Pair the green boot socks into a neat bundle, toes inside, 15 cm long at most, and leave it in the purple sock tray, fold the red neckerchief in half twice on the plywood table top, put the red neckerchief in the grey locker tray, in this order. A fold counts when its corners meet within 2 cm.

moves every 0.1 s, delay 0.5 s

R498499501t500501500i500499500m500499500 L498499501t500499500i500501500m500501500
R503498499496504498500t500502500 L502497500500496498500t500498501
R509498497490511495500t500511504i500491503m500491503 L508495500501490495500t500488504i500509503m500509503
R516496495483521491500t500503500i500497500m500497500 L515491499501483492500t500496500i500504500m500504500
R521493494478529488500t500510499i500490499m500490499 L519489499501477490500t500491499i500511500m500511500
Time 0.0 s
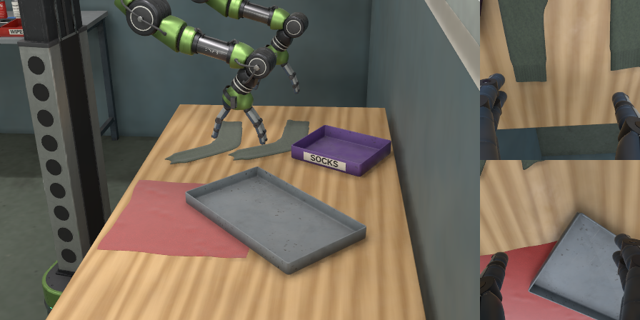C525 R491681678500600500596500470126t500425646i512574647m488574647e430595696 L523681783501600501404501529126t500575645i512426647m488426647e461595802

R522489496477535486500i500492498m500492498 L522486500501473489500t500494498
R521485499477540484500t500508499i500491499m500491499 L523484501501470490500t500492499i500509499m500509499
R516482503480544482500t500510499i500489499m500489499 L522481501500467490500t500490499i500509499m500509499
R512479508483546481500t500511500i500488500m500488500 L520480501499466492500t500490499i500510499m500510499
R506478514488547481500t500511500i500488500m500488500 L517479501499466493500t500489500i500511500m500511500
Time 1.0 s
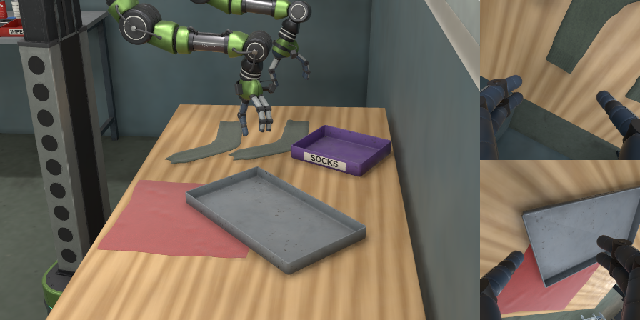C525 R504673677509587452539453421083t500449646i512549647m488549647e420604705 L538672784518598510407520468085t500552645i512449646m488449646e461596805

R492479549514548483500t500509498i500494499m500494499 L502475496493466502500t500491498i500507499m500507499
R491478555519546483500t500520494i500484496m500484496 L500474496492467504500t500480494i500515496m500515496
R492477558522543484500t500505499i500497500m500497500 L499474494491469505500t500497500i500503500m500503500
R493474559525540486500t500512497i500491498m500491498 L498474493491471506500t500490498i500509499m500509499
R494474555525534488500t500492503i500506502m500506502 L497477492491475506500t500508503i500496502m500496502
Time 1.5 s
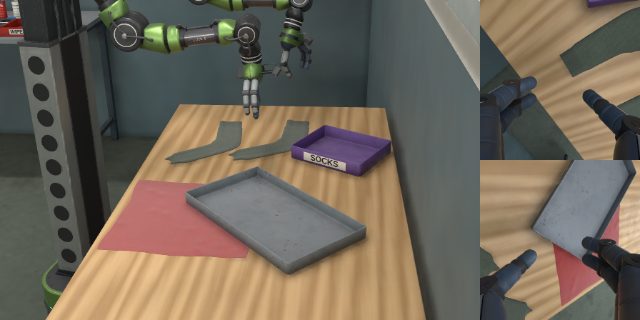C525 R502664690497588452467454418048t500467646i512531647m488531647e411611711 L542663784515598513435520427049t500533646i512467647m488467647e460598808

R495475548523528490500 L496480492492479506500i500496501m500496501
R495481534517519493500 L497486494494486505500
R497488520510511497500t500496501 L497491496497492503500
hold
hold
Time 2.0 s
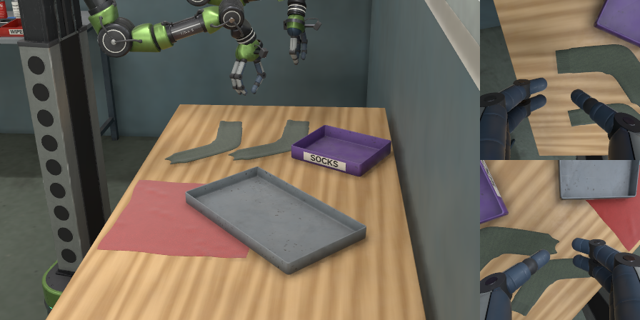C525 R499656711495598481420485443024t500481643i512522645m488522645e402615714 L542654782505600507469508405026t500521643i512477645m488477645e459599810

hold
hold
hold
R498499499
R497499499 L497499500
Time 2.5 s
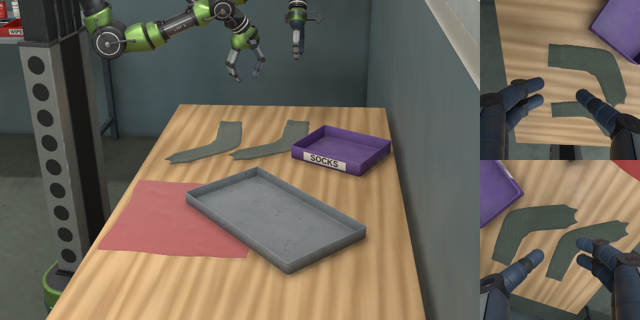C525 R497650723500600500408500460039t500472645i512528646m488528646e397617716 L541649780499600501484501401039t500528645i512473646m488473646e458600811

R497499499
hold
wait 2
R499501500 L499500500
R499506500e501506500 L499505500e502505500
R499513500e501513500 L499512500e502513500
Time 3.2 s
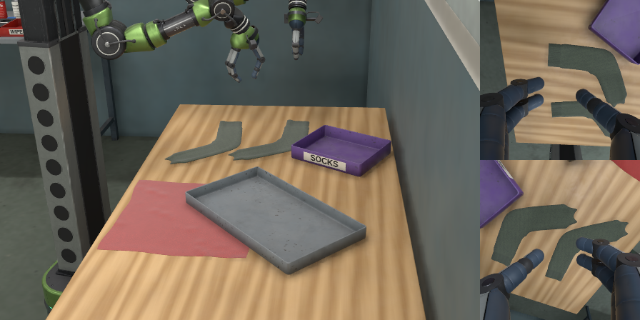C525 R497650722500600500408500460039t500471645i512528647m488528646e397617716 L541649780499600501484501401039t500528645i512473646m488473646e458600811

R498521500e501522500 L498521500e501521500
R499527500e501526500 L499527500e501525500
R499533500e500528500 L499533500e501527500
R499532500e500528500 L499532500e501527500
R499530500e500528500 L499529500e501527500
R499528500e501528500 L498528500e501527500
R499528500e501528500 L498527500e501527500
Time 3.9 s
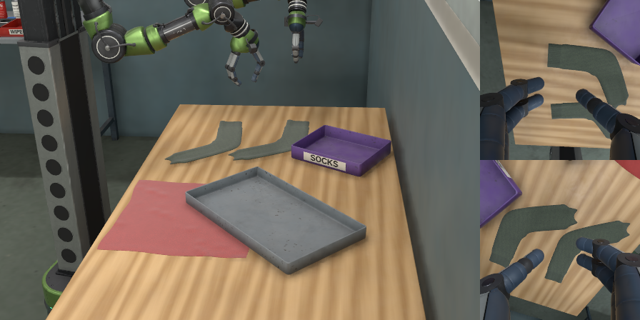C525 R497654723500600500408500460039t500471645i512528647m488528646e397620716 L541653780499600501484501401039t500528645i512473646m488473646e458604811

R499527500e501527500 L498527500e501527500
R499526499e501527500 L499526500e502526500
R499525499e501527500 L499526500e502526500
R499526499e501527500 L499526500e502526500
R499527500e501527500 L499526500e502526500
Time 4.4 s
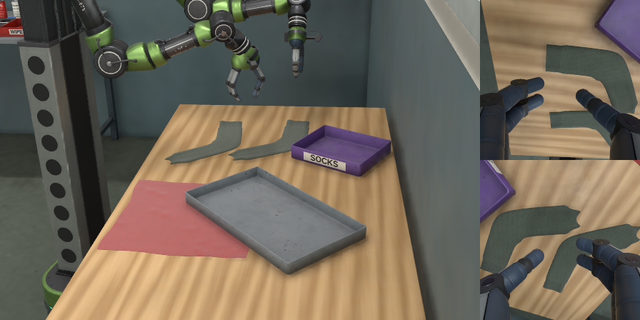C525 R497668723500600500408500460039t500471645i512528647m488528646e397635716 L541667780499600501484501401039t500528645i512473646m488473646e458618811

R499527500e501527500 L499526500e502526500
R499526500e501527500 L499525500e502526500
R499522500e502527500 L499522500e502526500
R499516500e502522500 L499516500e502522500
hold
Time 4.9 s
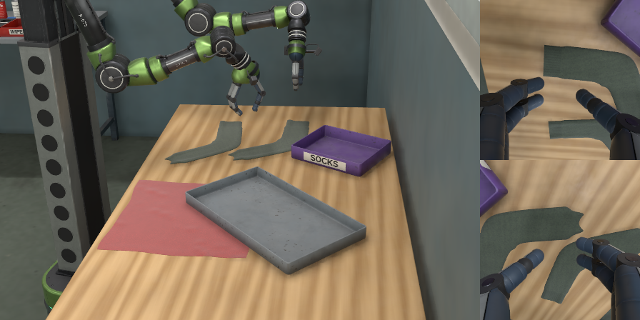C525 R497679722500600500408500460039t500471645i512528647m488528647e397646716 L541679780499600501484501401039t500528645i512473646m488473646e458629811

hold
hold
hold
R498511500 L499512499
R498523499 L499524498
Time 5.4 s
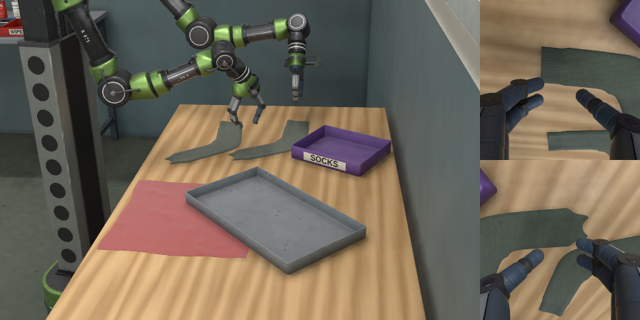C525 R497688722500600500408500460039t500471645i512528647m488528647e397655716 L541688780499600501484501401039t500528646i512473646m488473646e458638811

R499537499 L499538498
R500544499 L499545499
R499545499 L500546499
R499542500 L500542498
R499534500 L500533498
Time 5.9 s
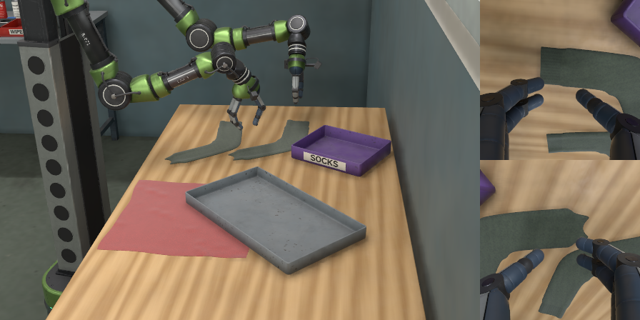C525 R497691723500600500408500460039t500471645i512528647m488528647e396657716 L541690780499600501484501401039t500528646i512473646m488473646e458639811

R499525500t500504500i500496500m500496500 L499524498t500496500i500504500m500504500
R501515500t500503500i500498500m500498500 L498514497t500497499i500502500m500502500
R504507501t500506498i500495499m500495499 L497507495t500494498i500504499m500504499
R506502503t500505500i500495500m500495500 L497502493t500495500i500504500m500504500
R507502503t500508500i500491500m500491500 L496501492t500493501i500508501m500508501
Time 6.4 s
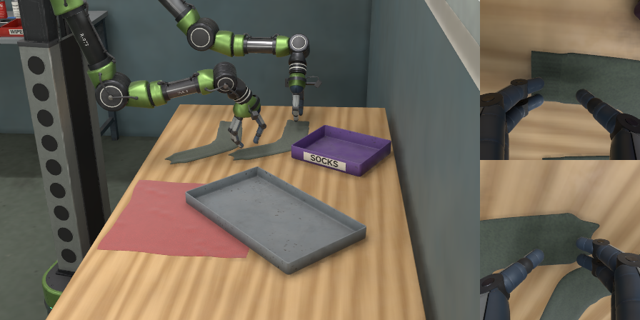C525 R497708722499600500408499460039t500471645i512528647m488528647e394657716 L541708779499600501484501401039t500528646i512473646m488473646e460638810

R508501503t500504501i500496501m500496501 L496501491t500492501i500510501m500510501
R507501503t500504499i500496499m500496499 L496502491t500499500i500502500m500502500
R505501503t500508497i500492498m500492498 L497502493t500493498i500506498m500506498
Rt500511496i500490497m500490497 Lt500488496i500510497m500509497
Lt500488496i500510497m500510497
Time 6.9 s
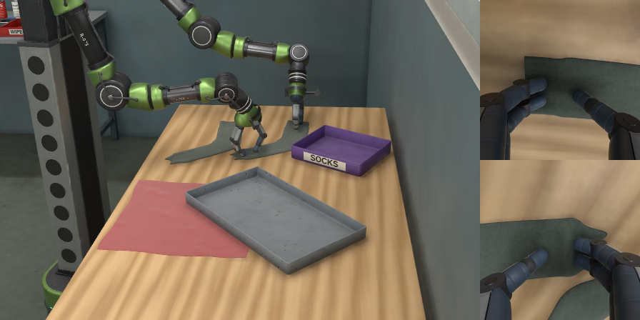C525 R498713723500600500408500460029t500477644i512524646m488524646e395657716 L541713778499600501484501401030t500523644i512476646m488476646e461637810

Rt500506498i500494498m500494498
Rt500504499i500496499m500496499 Lt500495498i500505499m500505499
R499499500
R499498500t500503500i500497500m500497500 L498498500
R499497499 L498497500t500495499i500504499m500504499
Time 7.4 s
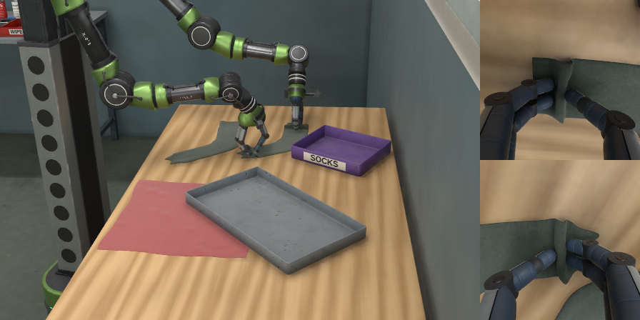C525 R501713724500600500408500460008t500488642i512513645m488513645e398656716 L541713775499600501484501401009t500512643i512486645m488486645e461637808

R500494499t500504499i500496499m500496499 L498494500
R499491499m500495499 L498491500i500504499m500505499
R499486499t500505498i500496499 L498485500t500494498i500505499
R498482499 L498481500m500506498
R498485500i500495499 L499484500t500493497i500506498
R499491500m500495498 Lm500506498
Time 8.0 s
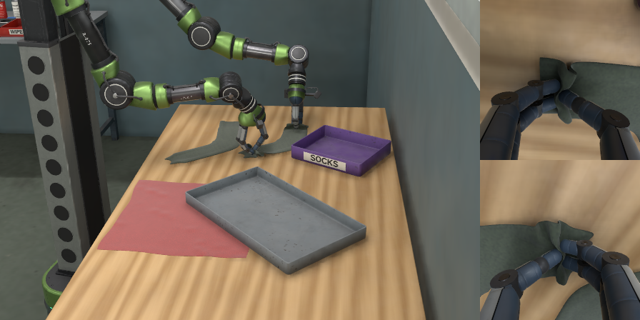C525 R501713724500600500408500460000t500493642i512508644m488509644e398656716 L540713775499600501484501401000t500507642i512491644m488491644e460637808

Rt500506498 L499496500
hold
Ri500495498
Li500506498
R495494500m500494498 L494494500
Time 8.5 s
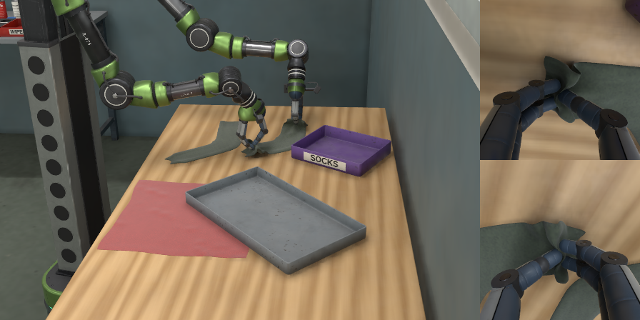C525 R501707724500600500408500460000t500494642i512508645m488508644e398656716 L540708775499600501484501401000t500506643i512492645m488492645e459639809

R489485499500498499500 L485485500500498500500
R479477497500497499500 L473478500500497500500m500506498
R468475496500496500500i500494498 L460477500500496500500
R458479495500496500500 L451481500500496500500
R454486494500495500500t500507497 L447488499500495500500
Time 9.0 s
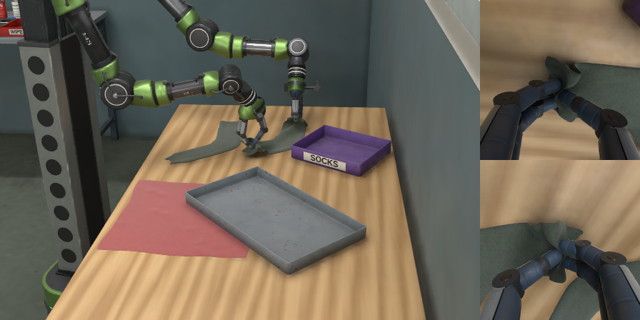C525 R501707724500600500408500460000t500494642i512508645m488508645e398656716 L540707775499600501484501401000t500506643i512492645m488492645e458639809

R453494494500495500500 L445494499500495500500t500492497
R453500494500496501500 L444500500500496500500
R453505496500496501500 L444505502500496501500
R452508498500496501500 L444510504500496501500i500507497m500507497
R451512500500496501500 L444513505500496501500
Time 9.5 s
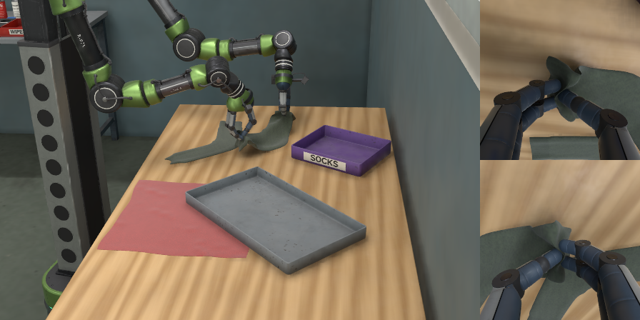C525 R488699722501600500410501456000t500494643i512507645m488507645e387659715 L525699774500600501489501401000t500506643i512492645m488492645e442650811

R451515502500496500500 L445516505500496500500
R452519505 L447518507
R453521508 L450521509
R459522510 L456521511
R467520511 L465520512
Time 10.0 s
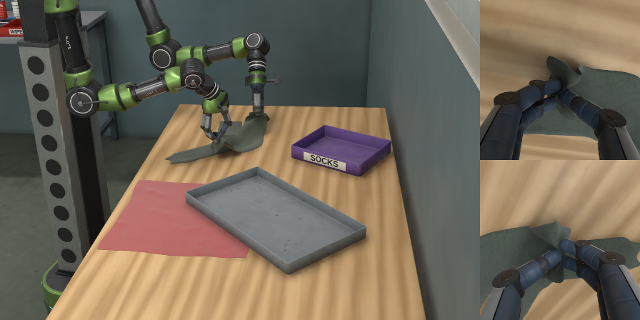C525 R469700720500600500413500450000t500494643i512507645m488507645e368662715 L502701774500600500496500400000t500506643i512492645m488492645e420659815

R477515509 L476515510
L487509506
hold
hold
hold
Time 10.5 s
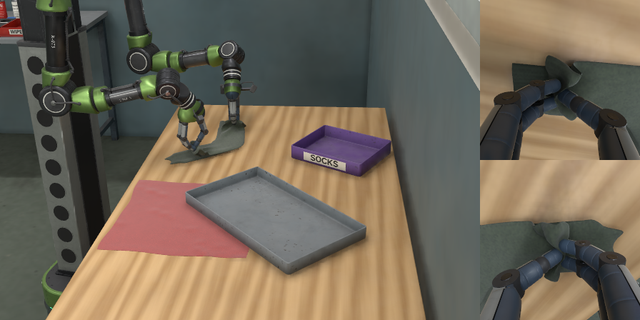C525 R451709722501600500415501448000t500494643i512507645m488507645e349660716 L482709777500600501498501400000t500506643i512492645m488492645e400662820

R499500500
hold
R499500501
hold
hold
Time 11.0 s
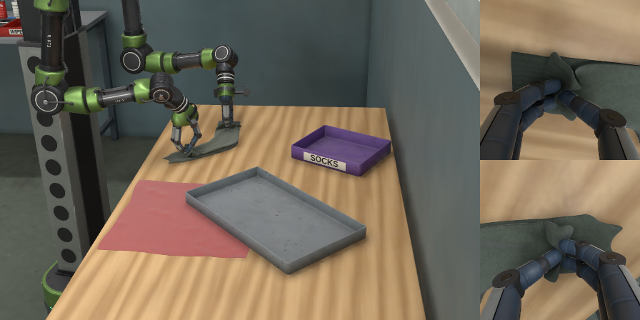C525 R448711723500600500414501448000t500494643i512507645m488507645e346659716 L479712779500600500498500400000t500506643i512492645m488492645e397662822

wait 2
R499500500 L499500501
R501496501 L499501502t500493497i500506498m500506498
R505488503 L500501505t500499499i500501499m500501499
R512479507 L500501509t500509502i500493501m500493501
R522473512 L500500513t500521502i500482501m500482501
R532472518 L500494514t500513502i500490501m500491501
R539476522 L500483513t500518501i500488501m500488501
R543483524 L501472511t500518500i500489500m500489500
R546493524 L502464511t500511500
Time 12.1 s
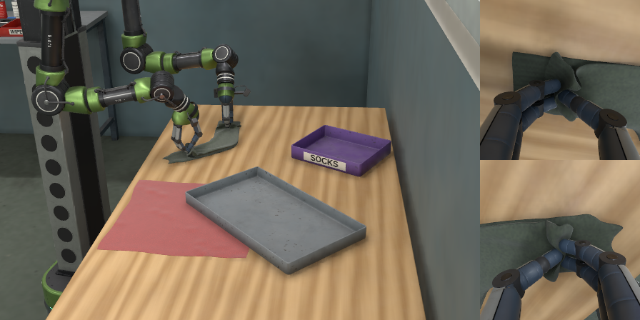C525 R449708724500600500414501448000t500494643i512507645m488507645e348660715 L479712780500600500498500400000t500508644i512491645m488491645e397662822

R545504524 L503461515t500503500i500494500m500494500
R542515522 L503463520t500498500
R534522518 L504469523
R524524513 L503478523t500498500
R514521507t500505498i500495498m500495498 L502486519t500499500
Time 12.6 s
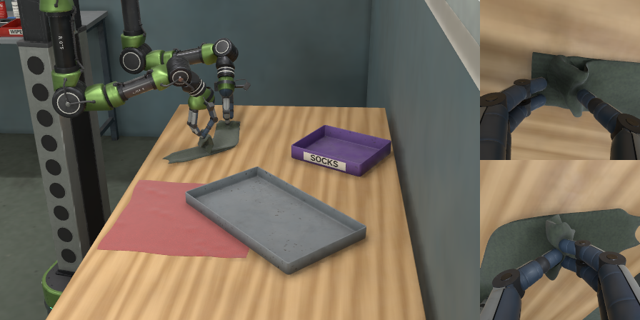C525 R465700733500600500414500448000t500494643i512507645m488507645e366662715 L480705785500600500498500400045t500534645i512472646m488472646e396662822

R508511504t500499500i500500499m500501500 L501492511
R504503502t500490502i500508501m500508501
R503498502t500478503i500519502m500519502
R502493501t500478502i500520501m500519501
R499484500t500486501i500513501 L499500500
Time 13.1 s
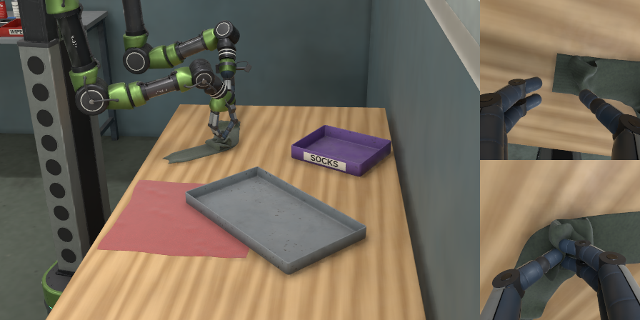C525 R478707740500600500414500448000t500494643i512507645m488507645e378661717 L481694793500600500498500400045t500532646i512470647m488470647e399662821

R493474496t500495500i500506500m500506500
R482466490
R470466483
R459470477
R452478473
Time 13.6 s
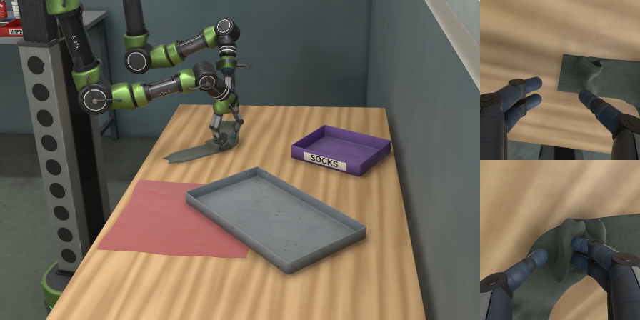C525 R480708741500600500414500448034t500473645i512524646m488524646e380661718 L482692795500600500498500400045t500532646i512470647m488470647e399662821

R449486471
R448494471
R450500472
R454505475
R461507478
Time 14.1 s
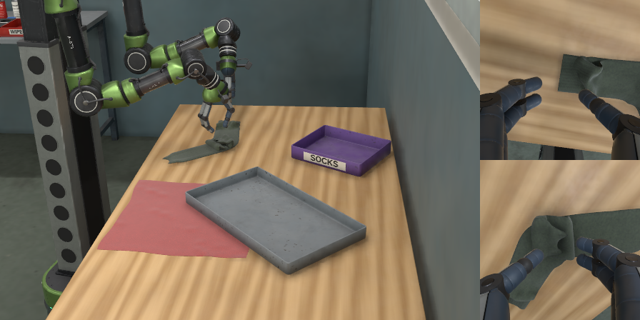C525 R469695734501600500414501448039t500471645i512528647m488528646e370662716 L482692795500600500498500400045t500532646i512470647m488470647e399662821

R471507484
R483504491
hold
hold
hold
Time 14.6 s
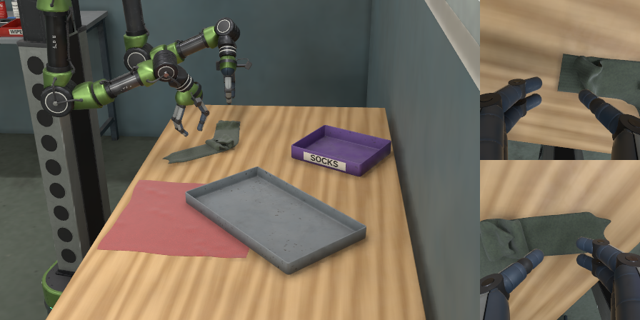C525 R451694723501600501415501448039t500471645i512528647m488528646e353661716 L482692795500600500498500400045t500532646i512470647m488470647e399662821

R496512501
R493525501
R491538502500501501500
R492541501
R494537501
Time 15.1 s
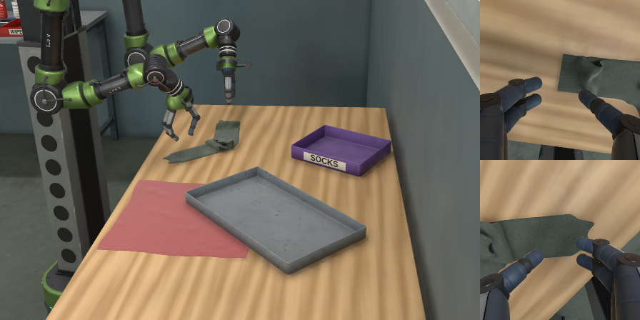C525 R445696720500600500414501448039t500471645i512528647m488528646e346659717 L482692795500600500498500400045t500532646i512470647m488470647e400662821

R497528500t500504500i500496500m500496500
R501516501t500503500i500498500m500498500
R504508503t500506499i500495499m500495499
R506502504t500505500i500495500m500495500
R506502504t500508500i500491500m500492500
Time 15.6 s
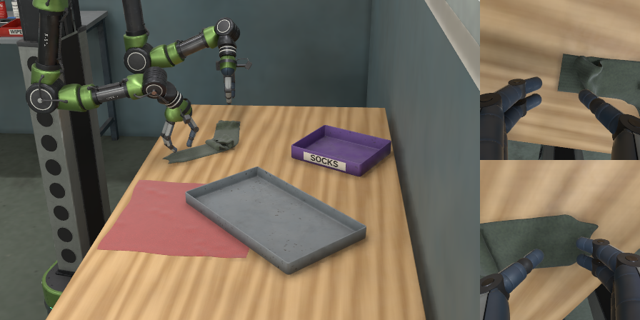C525 R443709720499600500414500449039t500471645i512528647m488528646e342658717 L482692795500600500498500400045t500532646i512470647m488470647e399662821

R507501504t500504501i500496501m500496501
R507501505t500504499i500496499m500496499
Rt500509497i500492498m500492498
Rt500511496i500490497m500490497
hold
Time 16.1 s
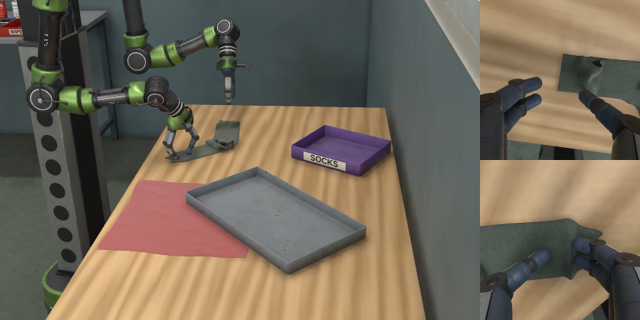C525 R444713721500600500414500449025t500480645i512522646m488521646e343659717 L481692795500600500498500400045t500532646i512470647m488470647e399662821

Rt500506498i500494499m500494499
Rt500504499i500496499m500496499
Rt500504499i500496499m500496499
R499498500i500496499m500496499
R499497500t500504499
